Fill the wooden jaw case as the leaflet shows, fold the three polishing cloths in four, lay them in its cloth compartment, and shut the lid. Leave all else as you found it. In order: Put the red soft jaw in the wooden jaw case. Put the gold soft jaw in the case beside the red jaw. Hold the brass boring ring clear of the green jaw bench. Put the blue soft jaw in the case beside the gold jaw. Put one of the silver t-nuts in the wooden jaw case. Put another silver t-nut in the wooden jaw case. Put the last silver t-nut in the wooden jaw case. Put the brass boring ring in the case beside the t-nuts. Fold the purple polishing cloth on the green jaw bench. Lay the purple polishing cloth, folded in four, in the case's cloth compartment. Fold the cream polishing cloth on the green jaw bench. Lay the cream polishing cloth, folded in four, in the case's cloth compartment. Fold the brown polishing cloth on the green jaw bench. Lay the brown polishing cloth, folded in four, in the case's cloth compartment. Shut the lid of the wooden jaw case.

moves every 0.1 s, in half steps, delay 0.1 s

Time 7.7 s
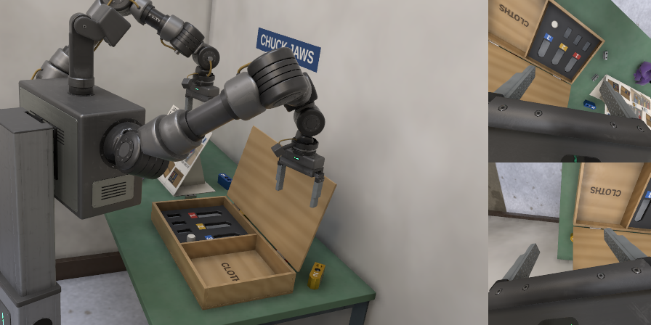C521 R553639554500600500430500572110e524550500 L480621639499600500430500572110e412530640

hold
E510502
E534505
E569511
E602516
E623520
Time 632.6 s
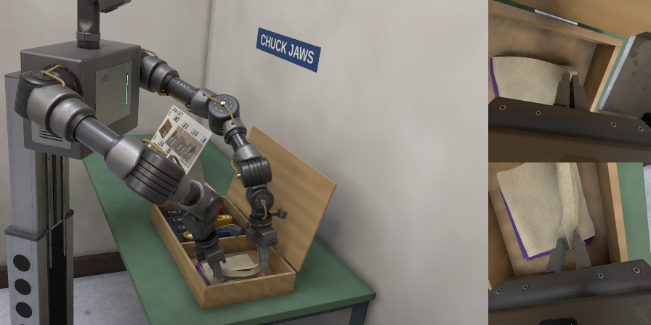C521 R508710561531593522542508410022e467610497 L540706573517598491542485411010e498607624

hold
hold
hold
hold
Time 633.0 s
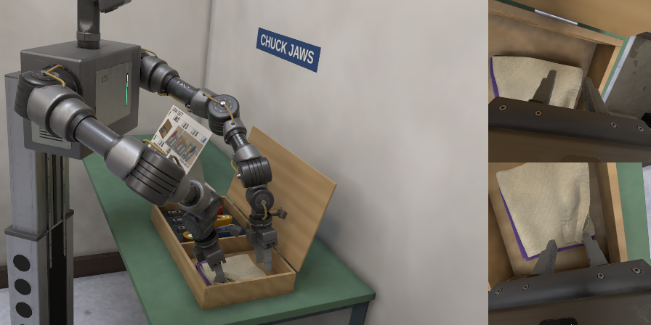C521 R507710560531593522542507410045e467610497 L540706573517598491542485411045e498607623

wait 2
L500498500
R498496500 L500494500
R498492500 L498490500
R496482500 L496484500498500500500
R494476500 L494476500
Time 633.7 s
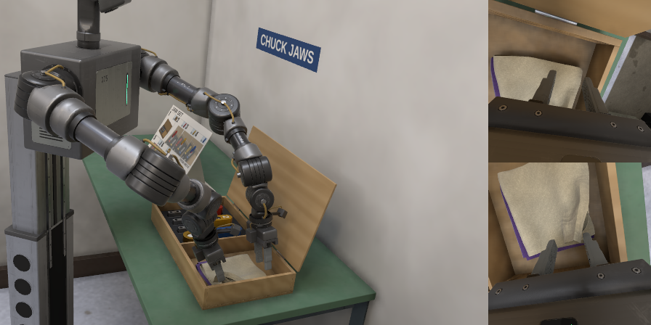C521 R507709560531593522542507410045e467609497 L540705573517598491542485411045e499606624

R490468500 L492468502496502502500
R490464500 L490462502
R488460498 L488460504496500502500
R486460500 L488458504498500502500
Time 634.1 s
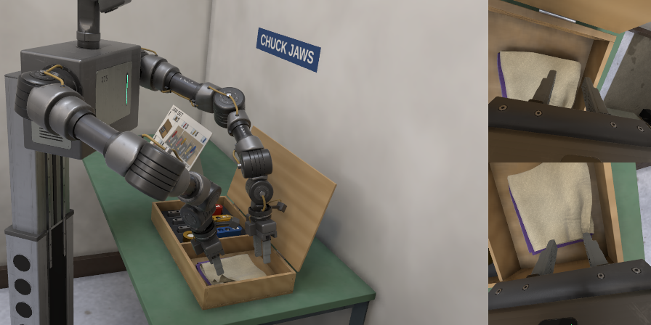C521 R506703560531592522542507410045e467606495 L539699573516598489542483411045e502602628

R484456502e502466492 L484456506496500504500
R482452507502500502500e504458494 L480452511496502506500
R478448511e504458494 L474448517496502508500
R472444513 L471446521496502508500
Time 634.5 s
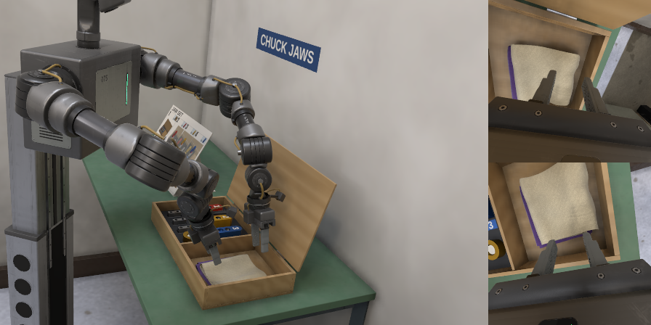C521 R503694561531592522542508410045e467600493 L536691574514598487542482411045e506595633

R472442515 L469446521496502510500
R472442515 L469446521496502510500
R474448513 L471450519496502510500
R476454513 L474458517496502508500
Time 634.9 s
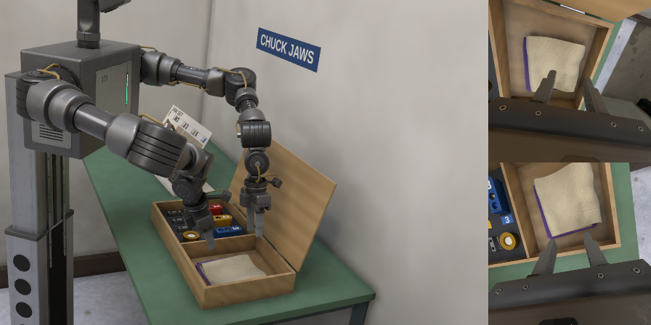C521 R498684563531592523542508410045e467592493 L530681578508598484542482411045e509588642

R482466509 L482470513
R488478506 L488480508498500504500
R494490502 L494488504
hold
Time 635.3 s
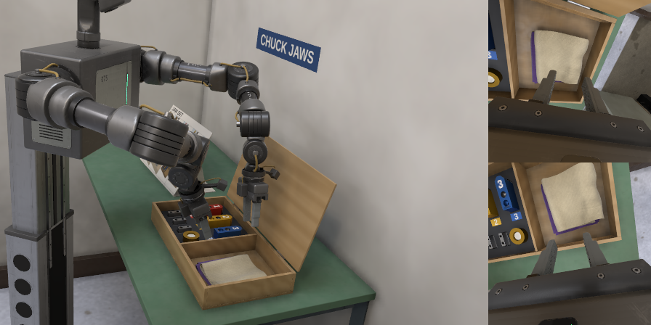C521 R494678565531593522542508410045e468587493 L527675580505598482542482411045e511584647

hold
hold
hold
R498498502500498498500 L496498508500504500500
R496496500500496498500 L492496516502508500500
